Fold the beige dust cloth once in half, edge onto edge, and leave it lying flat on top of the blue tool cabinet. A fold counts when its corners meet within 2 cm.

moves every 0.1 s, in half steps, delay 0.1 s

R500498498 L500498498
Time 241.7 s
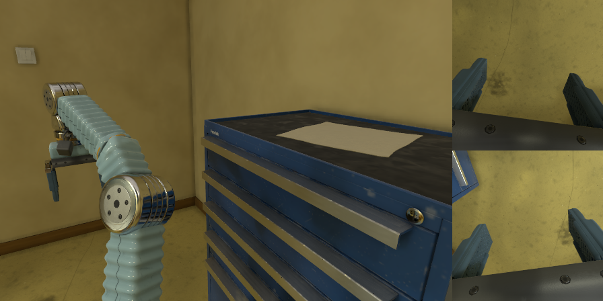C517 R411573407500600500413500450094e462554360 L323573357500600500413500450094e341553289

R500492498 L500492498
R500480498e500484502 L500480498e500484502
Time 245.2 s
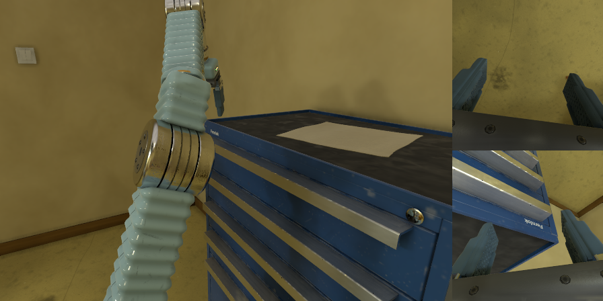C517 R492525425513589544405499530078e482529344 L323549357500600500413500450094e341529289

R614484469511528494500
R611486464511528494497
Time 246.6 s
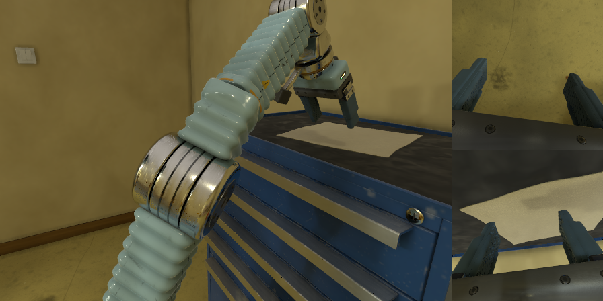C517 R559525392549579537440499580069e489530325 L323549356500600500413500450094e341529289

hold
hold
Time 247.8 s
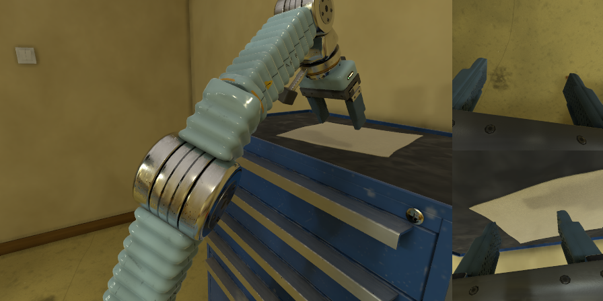C517 R561525392549579537440499580069e490531326 L323549356500600500413500450094e341529289

R549530540498502498500
R544530533
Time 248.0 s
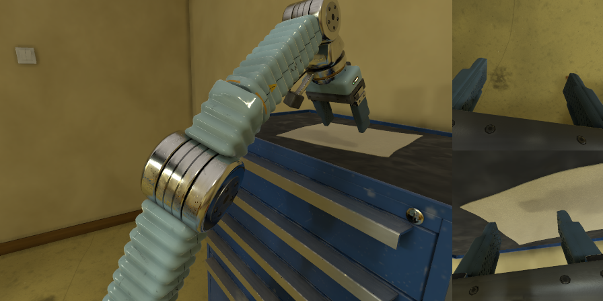C517 R566529397549579536441500581069e491531332 L323549357500600500413500450094e341529289

R533530523
R526530518
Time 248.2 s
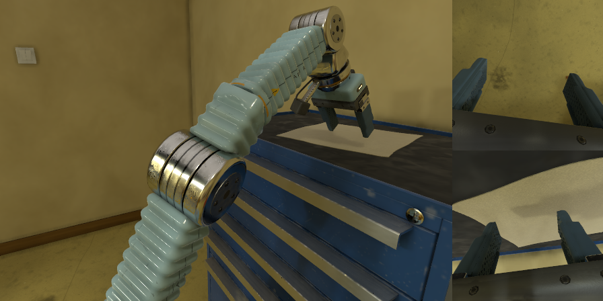C517 R569532400550579536441501581069e491531335 L323549357500600500413500450094e341529289

R515528508500502500500
R508524501
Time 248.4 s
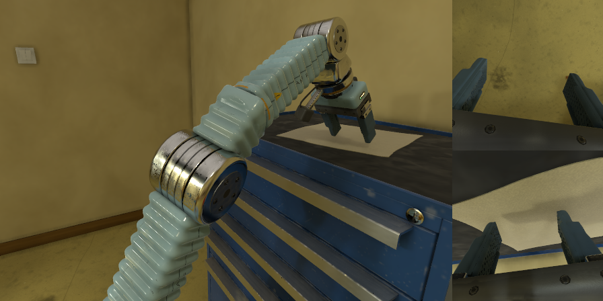C517 R571536401550579536441501581069e491532335 L323549357500600500413500450094e341529289

R494514489500504500500
R481504477502506500500
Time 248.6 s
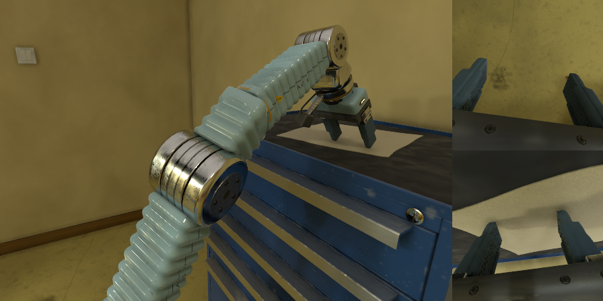C517 R571537401550579535442500582069e491531332 L323549357500600500413500450094e341529289

R471502467500508500500
R464500460500510500500
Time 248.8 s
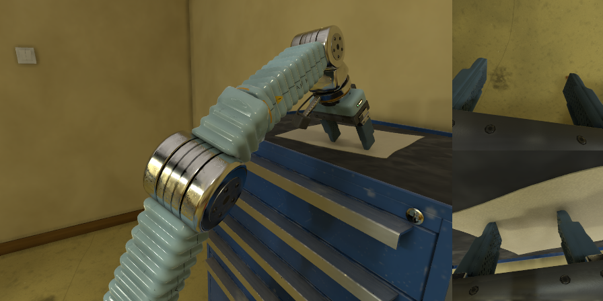C517 R568537398552578534445500583069e491531327 L323549356500600500413500450094e341529289

R458500455498512500500
R455500453498512502500
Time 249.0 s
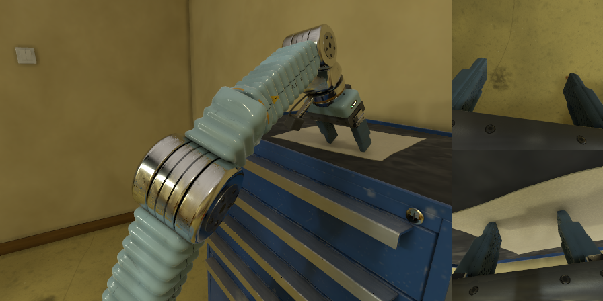C517 R564537394553578532448500585069e489530321 L323549356500600500413500450094e341529289

R458500455498512502500
R464500460500510502500e487502455
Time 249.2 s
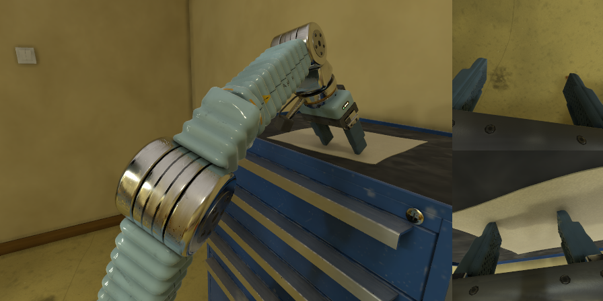C517 R560537389555578530451500587069e487530316 L323549356500600500413500450094e341529289

R469500465500510502500e490502462
R476498470500508502500
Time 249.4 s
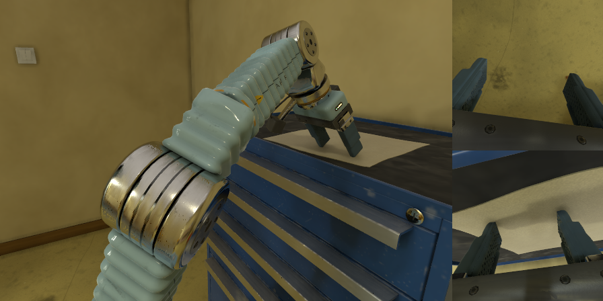C517 R557537386555578529454500589069e486531312 L323549356500600500413500450094e341529289

R485484479498510500500
R493466481498514498490
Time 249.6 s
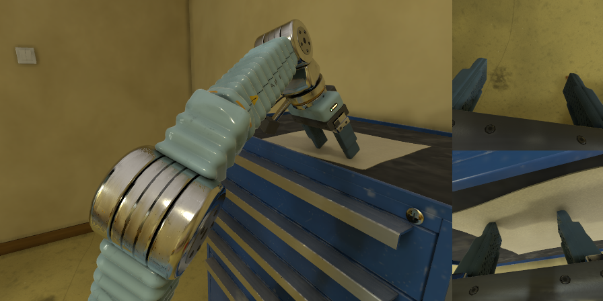C517 R555537384556578526457500590069e484530310 L323549356500600500413500450094e341529289

R496450473501520496489
R496446457501526494488
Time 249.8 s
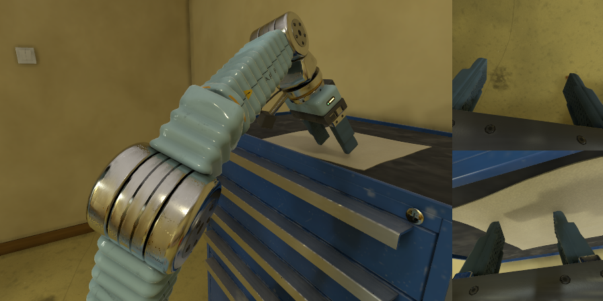C517 R555532382559578523463501593058e483530312 L323549357500600500413500450094e341529289

R496452437501532494500
R494464422501534494490
